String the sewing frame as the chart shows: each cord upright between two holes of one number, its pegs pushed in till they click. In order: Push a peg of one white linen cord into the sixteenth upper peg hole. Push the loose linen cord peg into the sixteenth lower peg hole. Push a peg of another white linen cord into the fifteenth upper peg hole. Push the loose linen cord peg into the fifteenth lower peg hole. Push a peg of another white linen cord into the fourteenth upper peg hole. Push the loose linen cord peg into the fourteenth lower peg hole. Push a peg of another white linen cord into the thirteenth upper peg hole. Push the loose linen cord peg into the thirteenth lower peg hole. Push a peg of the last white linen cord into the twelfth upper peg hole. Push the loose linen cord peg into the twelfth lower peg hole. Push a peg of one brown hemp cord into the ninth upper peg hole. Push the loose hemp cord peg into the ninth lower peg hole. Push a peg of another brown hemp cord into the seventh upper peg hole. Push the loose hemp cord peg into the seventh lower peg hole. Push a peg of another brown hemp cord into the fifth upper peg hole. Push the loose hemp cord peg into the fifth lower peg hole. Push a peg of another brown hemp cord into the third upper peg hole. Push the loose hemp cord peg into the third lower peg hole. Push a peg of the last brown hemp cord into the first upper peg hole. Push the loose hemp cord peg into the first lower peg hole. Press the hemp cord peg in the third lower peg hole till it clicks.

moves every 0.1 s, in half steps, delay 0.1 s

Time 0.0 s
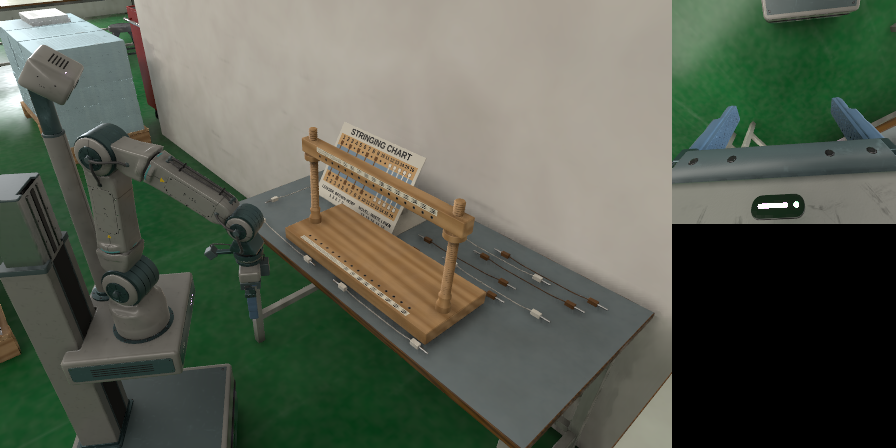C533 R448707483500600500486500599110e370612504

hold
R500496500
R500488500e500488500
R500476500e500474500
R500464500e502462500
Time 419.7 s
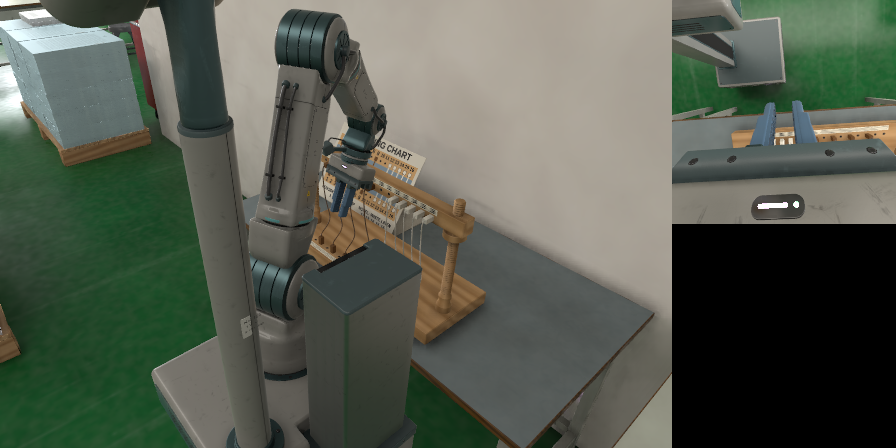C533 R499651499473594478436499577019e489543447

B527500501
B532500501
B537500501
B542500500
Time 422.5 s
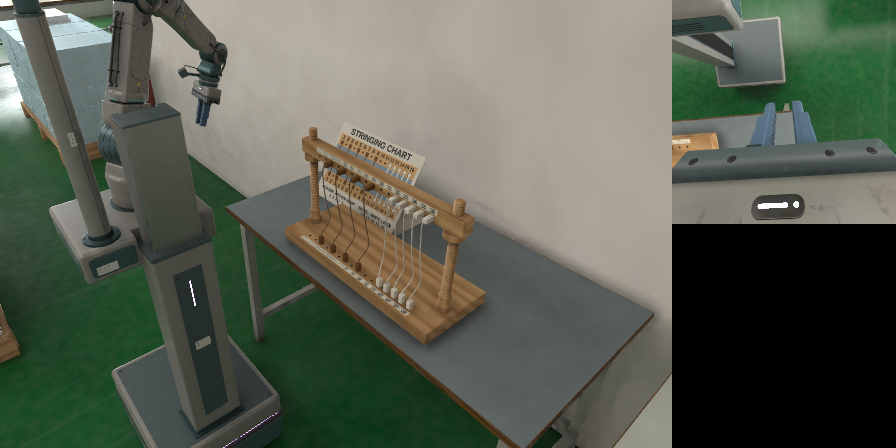C533 R384651639473594479437500577019e376543584

B562500499
B559500499
B556500499
B553500499
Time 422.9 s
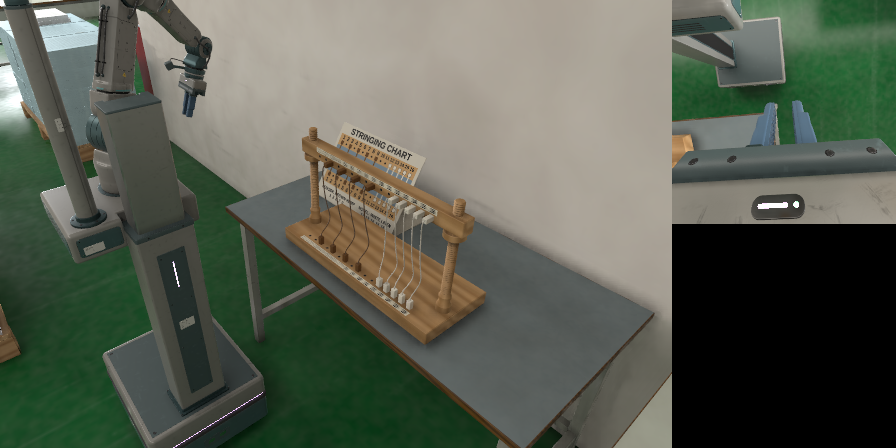C533 R368651659473594479437500578019e360543604

B549500500
B544500500
B539500500
B535500499
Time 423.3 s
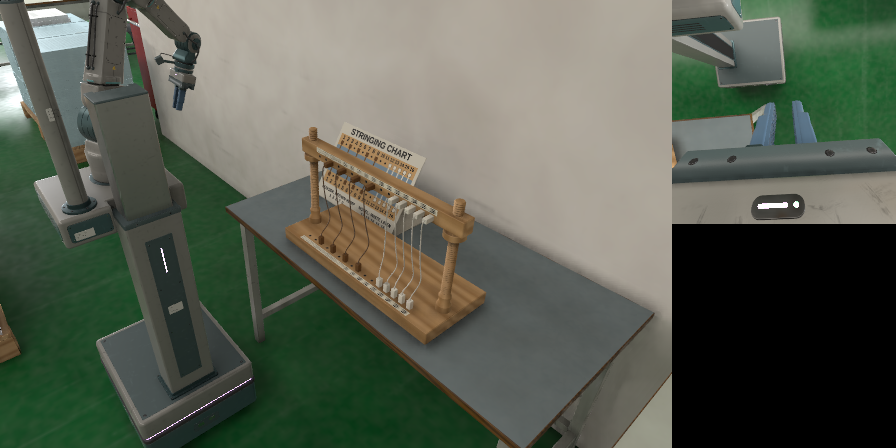C533 R356651675473594479437500578019e346543620

B531500500
B526500500
B521500500
B516500500
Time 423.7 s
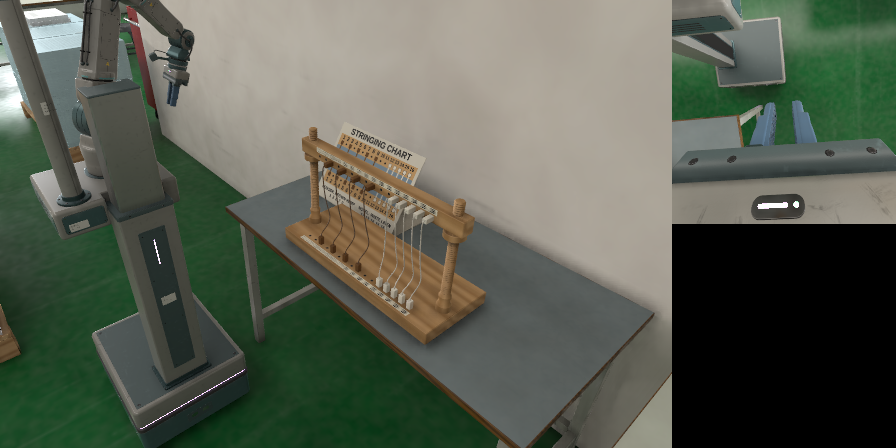C533 R347651685473594479437500578019e337543632

B511500500
B506500500
B502500498
B503500493
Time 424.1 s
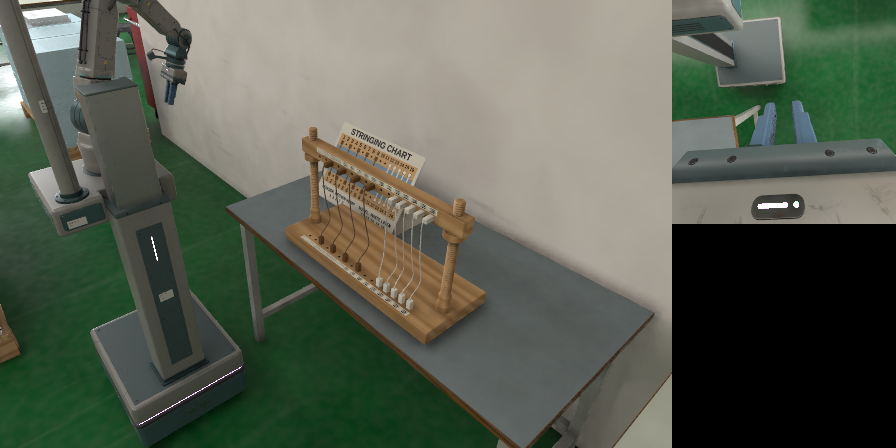C533 R345651687473594479437500578019e335543635

B506500486
B510500479
R500500500 B514500472
B517499465
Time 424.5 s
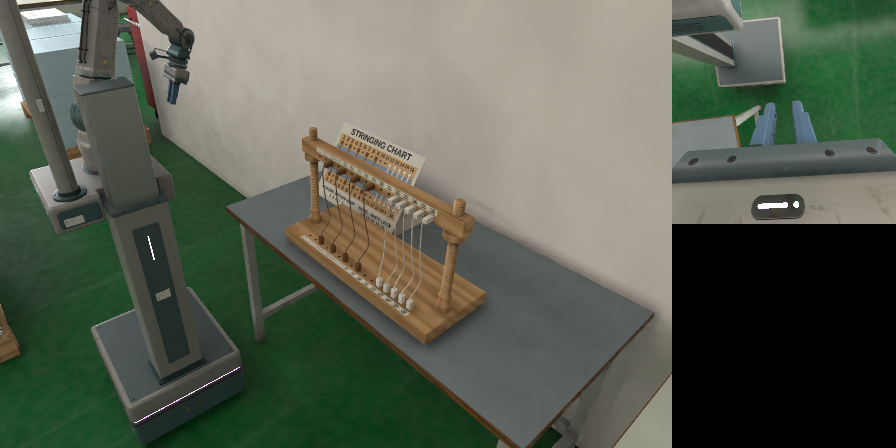C533 R348651689472594480440499580019e335543636

B520499459
B524499454
B527499449
R500500502 B529498442
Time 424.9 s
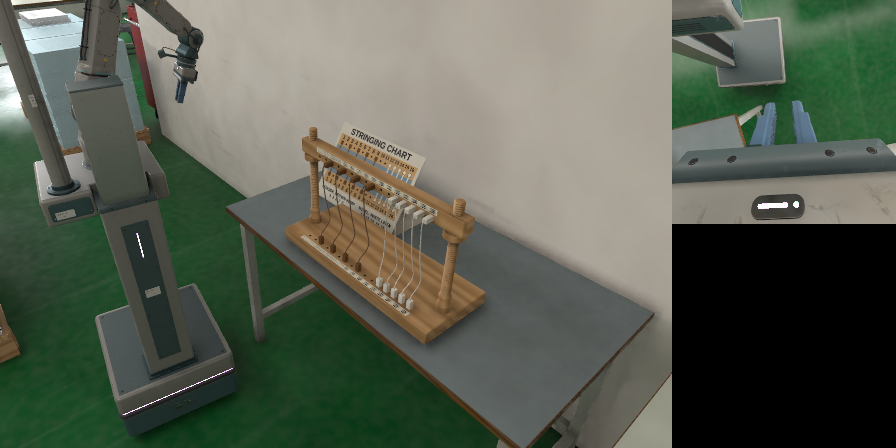C533 R354651693470594484451499587019e335543642

B532498437
B534498433
B536498430
B538497424
